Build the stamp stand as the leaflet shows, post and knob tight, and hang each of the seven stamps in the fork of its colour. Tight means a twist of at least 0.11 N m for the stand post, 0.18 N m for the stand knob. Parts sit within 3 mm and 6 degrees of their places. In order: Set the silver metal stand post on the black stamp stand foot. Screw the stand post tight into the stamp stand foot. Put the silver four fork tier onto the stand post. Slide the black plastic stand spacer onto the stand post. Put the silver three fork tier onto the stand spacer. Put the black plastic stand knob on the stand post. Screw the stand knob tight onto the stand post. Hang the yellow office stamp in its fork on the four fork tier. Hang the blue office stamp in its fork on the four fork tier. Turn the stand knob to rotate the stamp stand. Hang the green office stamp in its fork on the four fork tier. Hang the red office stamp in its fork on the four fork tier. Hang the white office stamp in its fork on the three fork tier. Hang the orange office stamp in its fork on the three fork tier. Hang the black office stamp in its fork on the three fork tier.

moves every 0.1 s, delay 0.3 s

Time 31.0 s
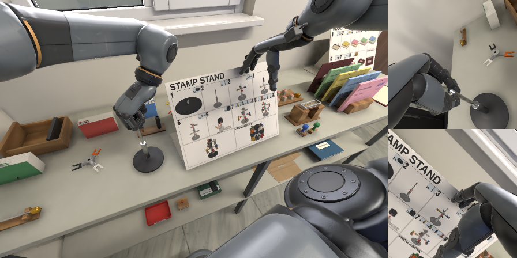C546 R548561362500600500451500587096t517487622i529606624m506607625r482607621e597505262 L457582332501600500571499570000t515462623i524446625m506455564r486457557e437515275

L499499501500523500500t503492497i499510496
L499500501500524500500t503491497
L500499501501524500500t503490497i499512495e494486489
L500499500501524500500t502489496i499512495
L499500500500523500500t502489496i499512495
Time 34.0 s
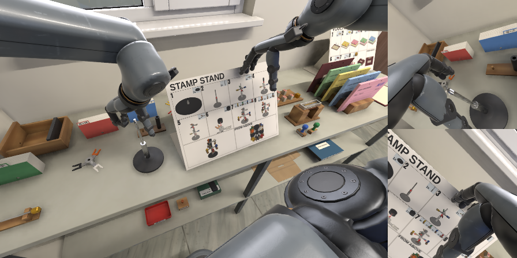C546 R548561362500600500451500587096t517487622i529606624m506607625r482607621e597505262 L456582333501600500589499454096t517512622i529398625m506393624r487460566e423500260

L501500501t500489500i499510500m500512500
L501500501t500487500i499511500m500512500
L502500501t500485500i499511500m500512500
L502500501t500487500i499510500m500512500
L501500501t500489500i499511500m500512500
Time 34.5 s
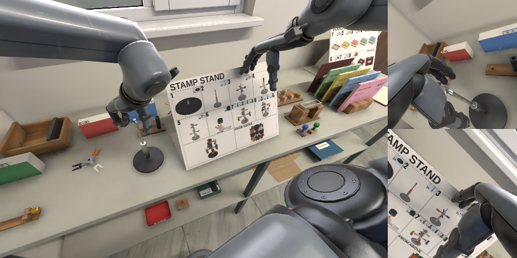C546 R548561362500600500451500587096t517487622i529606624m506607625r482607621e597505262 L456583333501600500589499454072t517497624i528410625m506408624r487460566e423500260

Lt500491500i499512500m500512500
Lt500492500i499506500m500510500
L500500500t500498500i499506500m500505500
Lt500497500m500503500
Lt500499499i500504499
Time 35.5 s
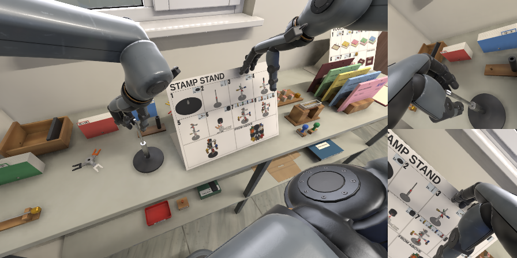C546 R548561362500600500451500587096t517487622i529606624m506607625r482607621e597505262 L457583334501600500589499454022t517474623i525435624m506434625r487460566e424500261

Lt500496500m500505500
Lt500496500i500505500m500505500
Lt500496500i499506500m500505500
Lt500496500i499506500m500505500
Lt500495500m500505500
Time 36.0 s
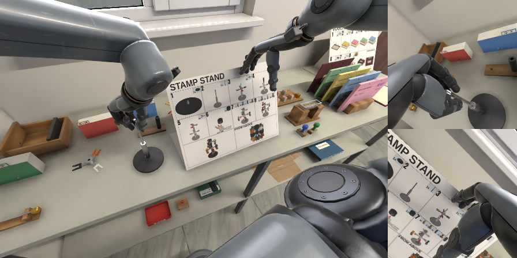C546 R548561362500600500451500587096t517487622i529606624m506607625r482607621e597505262 L457583334501600500589499454009t517468624i524442625m506442625r487460566e424500261

Lt500495500i500501499
Lt500497499i500504499m500501499
Lt500493498i499506498m500502498r500500498
Lt501490496i499509497m500504497r500500497
hold
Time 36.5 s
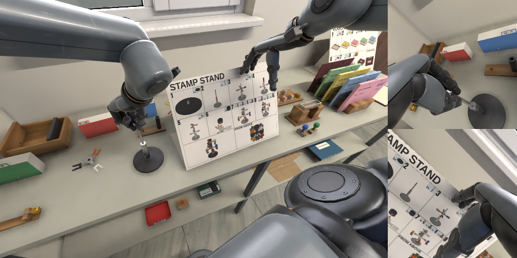C546 R548561362500600500451500587096t517487622i529606624m506607625r482607621e597505262 L457583334501600500589499454000t517463624i524446625m506448625r487460566e424500261

Lt501489496i499509497m500504498r500500497
Lr500500497
hold
Lm500504499r500500497
hold
hold
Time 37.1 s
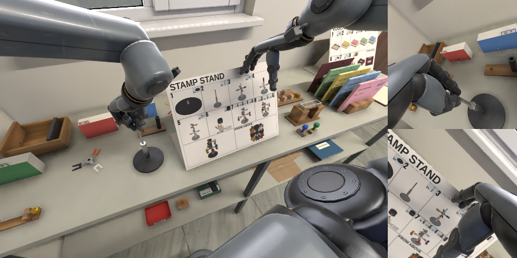C546 R548561362500600500451500587096t517487622i529606624m506607625r482607621e597505262 L457583334501600500589499454000t517462623i524448625m506450623r487460561e424500261

L500500499500505500500r500499498
L500500499500511500500
L499499499500516500500
L499500499500520500500m500503498r500499499
L499500499500522500500
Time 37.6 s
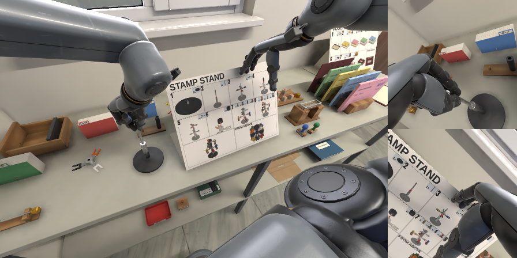C546 R548561362500600500451500587096t517487622i529606624m506607625r482607621e597505262 L457583334501600500586499449000t517462623i524448625m506451624r487459558e423500261

L499499499500522500500t501487496i499509497m500504498r500499499
L499499499500522500500t501486495r500499499
L499500499500522500500t501486495i499510496m500504498
L499500500500522500500t501486495m500504497
L499499500500523500500
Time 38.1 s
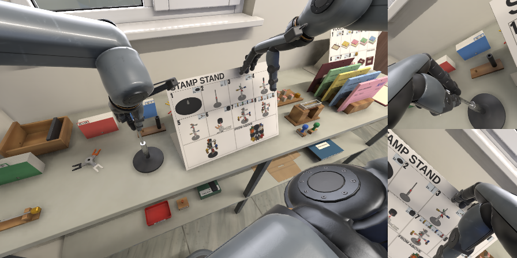C546 R548561362500600500451500587096t517487622i529606624m506607625r482607621e597505262 L457583333500600499560499420000t517461623i524448625m506451623r487458557e415500256

L498499500500523499500e481507488
L498499500500522499500
L499499501500522500500
L499499501501522500500
L499499501501522499500
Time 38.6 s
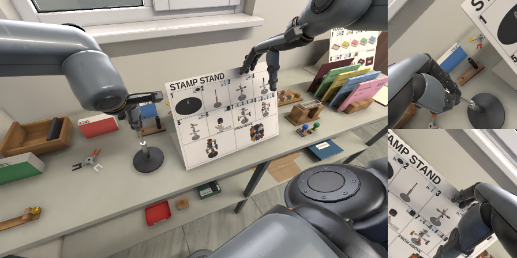C546 R548561362500600500451500587096t517487622i529606624m506607625r482607621e597505262 L458583333500600499522499402000t518459622i523453624m506452622r486457556e404503250

L499499501500522499500
L499499501500518499500
L499499501500513500500
L500499501500507500500
hold
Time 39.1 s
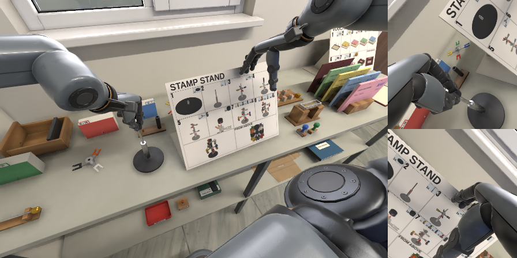C546 R548561362500600500451500587096t517487622i529606624m506607625r482607621e597505262 L458583333500600499481499402000t517458622i524452624m506452622r486457556e395511246

hold
hold
Lt501495498i500500499m500498501r500501502
Lt500507500i501489501m500487502r500501505
Lt500515501i502483501m500482502r500502509
Lt499518502m500481502r500501508
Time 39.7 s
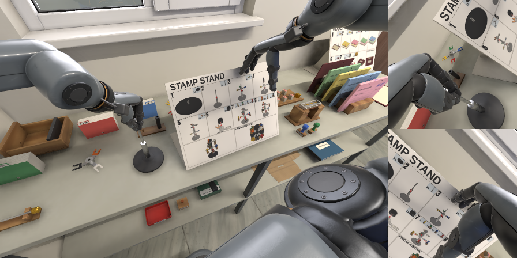C546 R548561362500600500451500587096t517487622i529606624m506607625r482607621e597505262 L458583332500600499473499404000t517458622i524452624m506452622r486457556e392514245

Lt499512501i502482500m500484501
L500501502i501486500m500488501r500500502
Lt500501500i501492500m500495500
L500500500500498500500i500501500m500502500
L500499499500490500500m500504500
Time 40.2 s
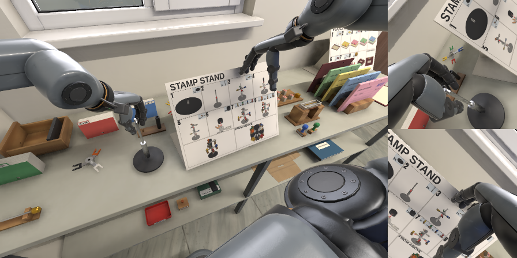C546 R548561362500600500451500587096t517487622i529606624m506607625r482607621e597505262 L458582333500600499473499404026t517474623i525433624m506431624r487459566e392514245

L500499499500481500500i500504500
L502499500500469500500e526473507
L502500501500460500500m500501500
L502500501500456501500
L501500501500455501500
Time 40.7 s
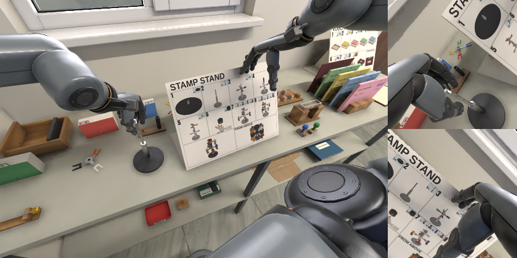C546 R548561362500600500451500587096t517487622i529606624m506607625r482607621e597505262 L458583333501600499494499400027t517475623i526431624m506431624r487459566e395511246

L500499502500455501500e541488522
L500499501500455501500
L500500501500456501500
L500501501500456501500
L500501501499455500500
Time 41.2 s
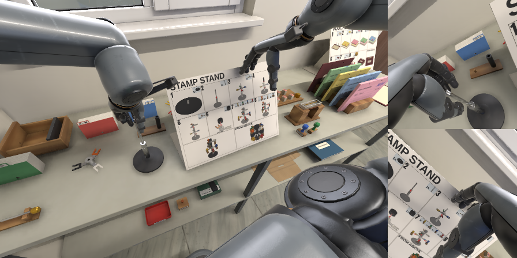C546 R548561362500600500451500587096t517487622i529606624m506607625r482607621e597505262 L458582334501600500570499428026t517475624i525432624m506432624r487459566e415500255

L500500501499455500500
L500500501500456500500e523518519
L499501501500456500500
L499501500500456500500
L499500501500457500500
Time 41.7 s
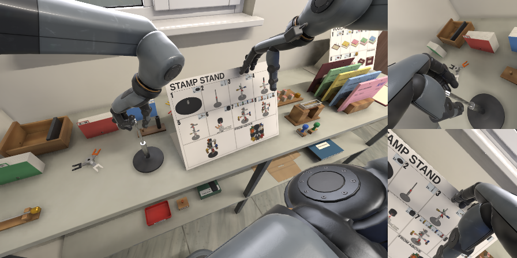C546 R548561362500600500451500587096t517487622i529606624m506607625r482607621e597505262 L457582334501600500600499506026t517475624i525432624m506432624r487459566e431505267

L498500501500456500500
L498500500500456500500e502524511
L498501499500456500500e501516507
L499500499500458500500e498511504
L499500499500466500500
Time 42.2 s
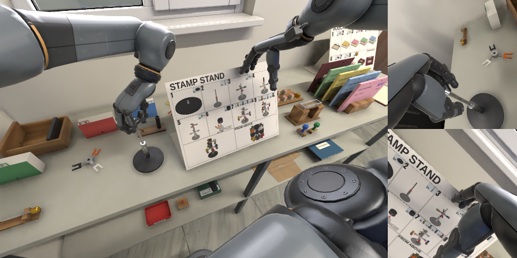C546 R548561362500600500451500587096t517487622i529606624m506607625r482607621e597505262 L456582334500600501561499579026t517475624i525432624m506432624r487459566e438518276

L499500500500475500500
L500500500500486500500
L500501500
hold
hold
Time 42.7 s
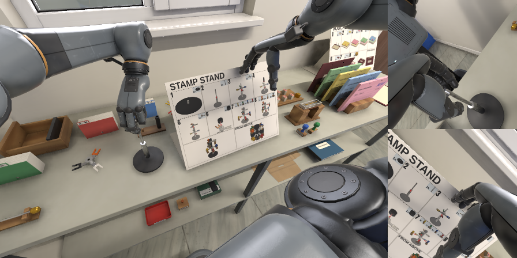C546 R548561362500600500451500587096t517487622i529606624m506607625r482607621e597505262 L456582334499600500502500600026t517475624i525432624m506432624r487459566e436525278

hold
Lt500498500i500501500m500502500
Lt500495500i500503500m500504500
Li500503500m500504500
Lt500496500i500503500m500504500
Lt500496500i500504500m500504500
Lt500496500m500504500
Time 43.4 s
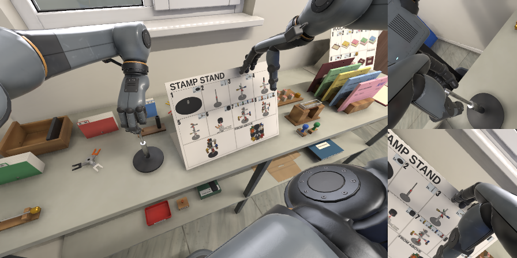C546 R548561362500600500451500587096t517487622i529606624m506607625r482607621e597505262 L456582334499600500501500600023t517473624i525433624m506434624r487459566e435525278

Lt500496500i500504500m500504500
Lt500496500i500504500m500504500
Lt500496500i500504500m500505500
Lt500496500i500504500m500505500
Lt500496500i500504500m500505500
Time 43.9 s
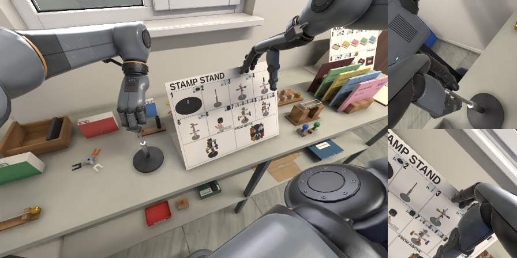C546 R548561362500600500451500587096t517487622i529606624m506607625r482607621e597505262 L456582334499600501501499600011t517467624i525438624m506440624r487459566e435525278

Lt500496500i500504500m500499500
L500500500t500496500i500504500
Lt500498499i500501500m500502499
L500500500500501500500t501494498i500502499m500506498r500500498
L500500500500506500500t501493497i500503498m500507497r500500497
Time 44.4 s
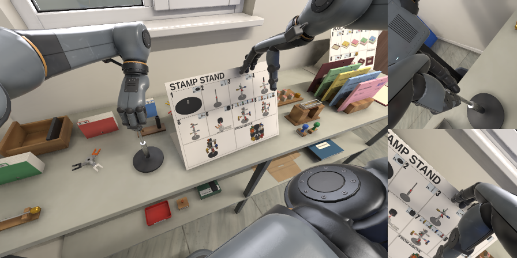C546 R548561362500600500451500587096t517487622i529606624m506607625r482607621e597505262 L456582334499600500501500600001t517461624i524443625m506445625r487459566e435525279

L501500500500511500500m500505498e509494500
L501500500500518500500t501492497i500504498m500505498r500500497
L501499500500524500500i500504499r500500497
L500499500500526500500
L500499500500526500500r500500497
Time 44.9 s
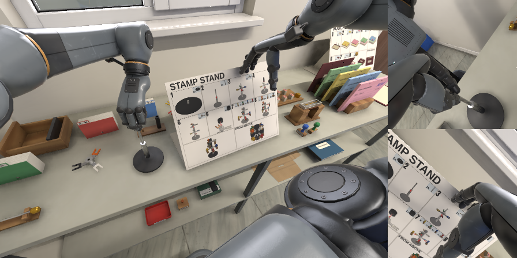C546 R548561362500600500451500587096t517487622i529606624m506607625r482607621e597505262 L456582334499600501510499600000t517459623i524444624m506446624r487459564e437524278

L500499500500526500500
L500499500500526500500r500499497e507483494
L500499500500526500500t500492498m500503499
L500499499500526501500m500503499r500499498
L500499499500526500500r500499499
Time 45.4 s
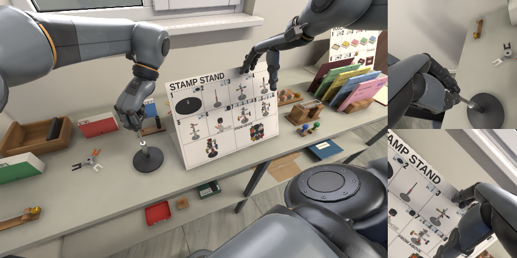C546 R548561362500600500451500587096t517487622i529606624m506607625r482607621e597505262 L457583334500600501555500583000t518458623i524444624m506448624r487459559e441518276

L500499500500525500500t499493497i500504499r500499499
L499499500500525500500t499492496i500505498m500503498
L500500499500526500500t499492496
L500500499500526500500m500503498
L500499499500526500500t499492497e495484488
